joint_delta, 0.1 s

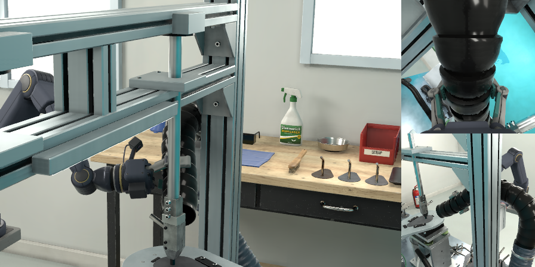R joints -10 30 -34 107 -37 -68 -13, 712 -43 1245, 94 31 10, 10 -58 81, 70. Camera 1202 -1295 1660, -34 91 -23, 94 35 2

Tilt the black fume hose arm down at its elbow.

R510512504478479494523494
